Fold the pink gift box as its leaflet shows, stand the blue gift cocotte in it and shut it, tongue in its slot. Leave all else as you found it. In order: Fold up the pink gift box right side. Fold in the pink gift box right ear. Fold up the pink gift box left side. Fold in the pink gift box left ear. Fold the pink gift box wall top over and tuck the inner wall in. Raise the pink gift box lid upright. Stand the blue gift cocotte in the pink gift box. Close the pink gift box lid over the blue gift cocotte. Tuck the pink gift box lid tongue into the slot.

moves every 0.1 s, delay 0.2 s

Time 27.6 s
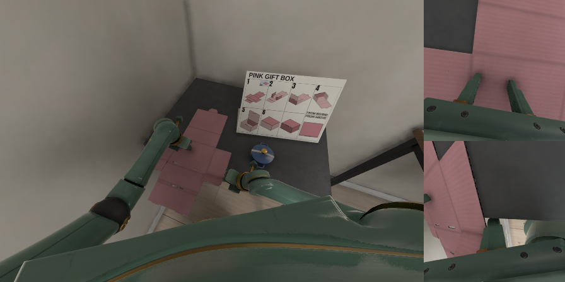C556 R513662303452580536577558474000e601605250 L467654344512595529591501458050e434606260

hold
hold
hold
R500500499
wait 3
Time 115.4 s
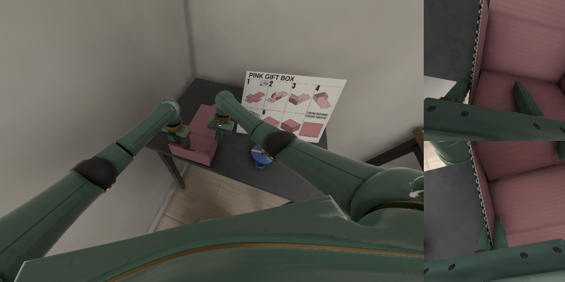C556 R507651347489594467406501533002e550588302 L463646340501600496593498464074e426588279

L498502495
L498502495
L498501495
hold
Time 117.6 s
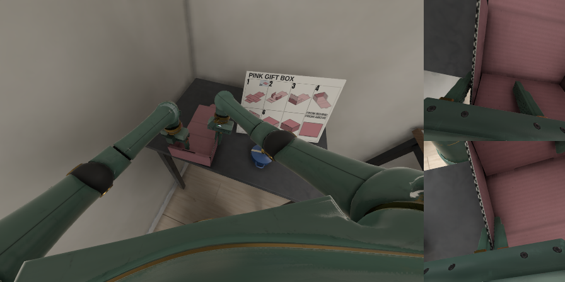C556 R507651347489594467405501532003e549588303 L462646338500600495594498465074e424590278

L495502494
L495502494
L494503494
L494503493
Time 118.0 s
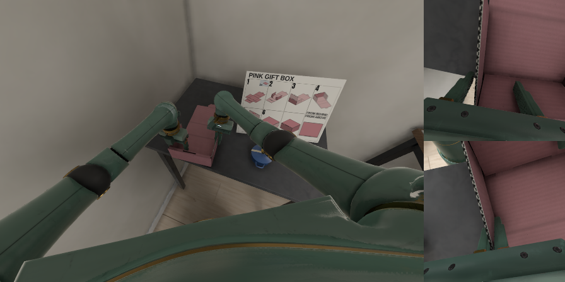C556 R506651347490594467405501531003e549588303 L461646337501600495594498465075e422590277

R502508501 L494503493
hold
hold
hold
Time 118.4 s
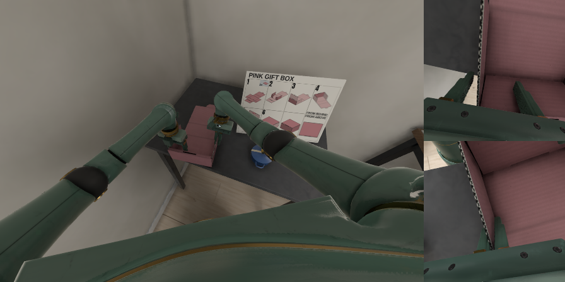C556 R506651347490594467405501531004e549588303 L460646335501600495594497465075e421591276

L495504496500494504500e500505495
L494504494501487505500
L495504493501484504500
L497502493500483503500
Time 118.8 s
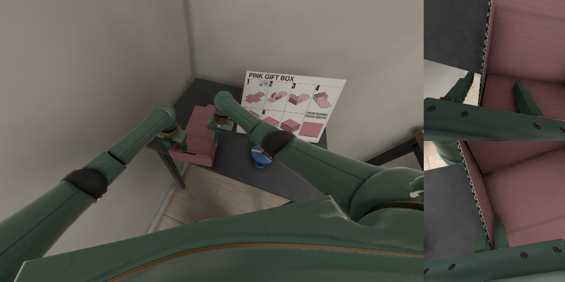C556 R506651347490594467405501531004e549588303 L459646334499600496596500473074e421592275

L497501493499483501500
L498501493499483501500
L498501493499483501500
L499502493499483501500
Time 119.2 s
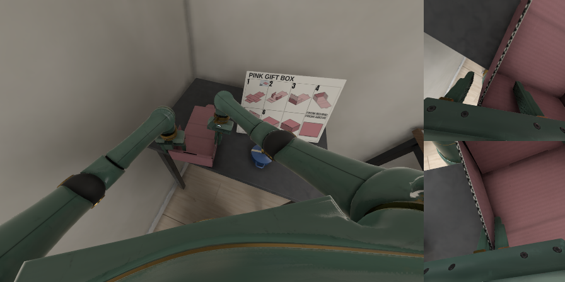C556 R506651347490594467405501531004e549588303 L458646332497600498600503503075e419594272

L499502493499483501500
L499502493499482501500
L500501492499482501500
L500501492499483501500
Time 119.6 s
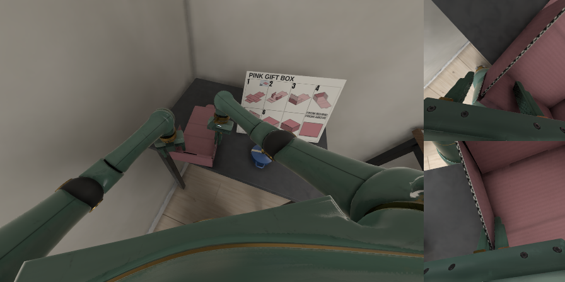C556 R506651347490594467405501531004e549588303 L457646329497600498596503527075e418595271

L501501493499483500500
L501502494499482500497
L502502494499482501500
L502502494498482501491
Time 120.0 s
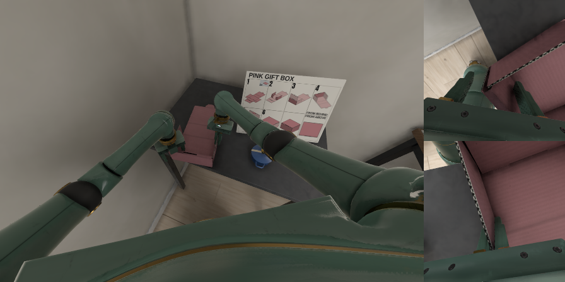C556 R506651347490594467405501531004e549588303 L458646326498600497585503552075e417596269

L503501495498483501500
L503501497499482501493
L504501498499482501500
L504501499499482501492
